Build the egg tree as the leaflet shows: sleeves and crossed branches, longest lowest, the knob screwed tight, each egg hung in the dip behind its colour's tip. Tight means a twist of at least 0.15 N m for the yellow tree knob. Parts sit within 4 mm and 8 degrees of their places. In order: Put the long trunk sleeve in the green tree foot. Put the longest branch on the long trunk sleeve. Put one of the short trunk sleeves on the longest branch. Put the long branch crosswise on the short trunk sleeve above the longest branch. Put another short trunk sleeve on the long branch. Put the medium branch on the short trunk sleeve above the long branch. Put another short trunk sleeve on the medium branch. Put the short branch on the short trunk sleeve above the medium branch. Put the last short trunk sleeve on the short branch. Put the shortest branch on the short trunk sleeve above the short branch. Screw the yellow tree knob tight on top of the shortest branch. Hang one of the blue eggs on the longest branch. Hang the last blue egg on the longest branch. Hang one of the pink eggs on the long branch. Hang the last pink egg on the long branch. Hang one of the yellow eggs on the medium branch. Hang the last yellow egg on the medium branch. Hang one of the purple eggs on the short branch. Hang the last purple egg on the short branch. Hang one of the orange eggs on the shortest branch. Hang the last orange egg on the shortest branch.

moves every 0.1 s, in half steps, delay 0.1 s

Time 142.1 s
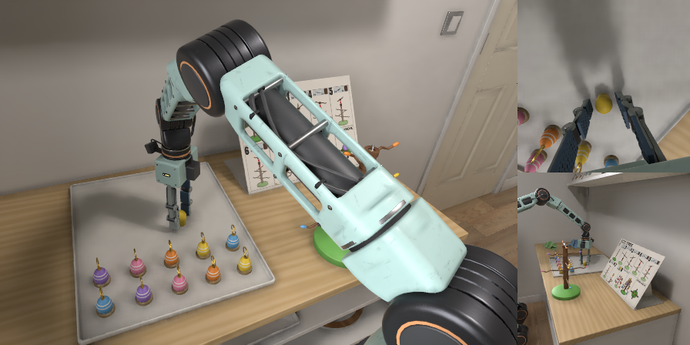C535 R464658427500600500531500595046e494540360

R500500500500500500471
hold
hold
hold
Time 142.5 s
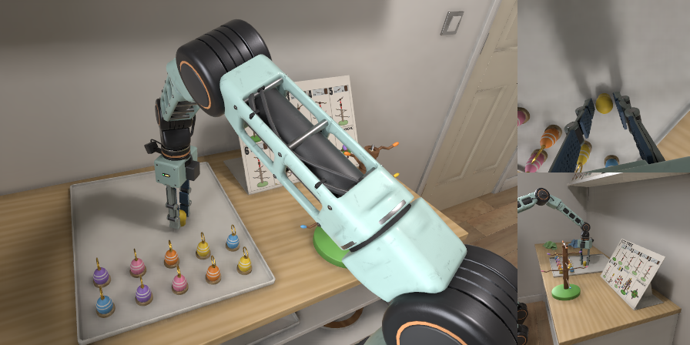C535 R464658427500600500531500595034e494540360

hold
hold
hold
hold
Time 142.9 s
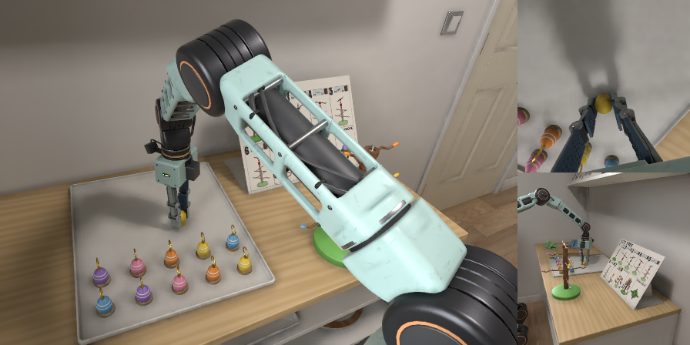C535 R464658427500600500531500595028e494540360

R502472500
R506442501500498500500
R520426499500494500500
R541430496500488500500
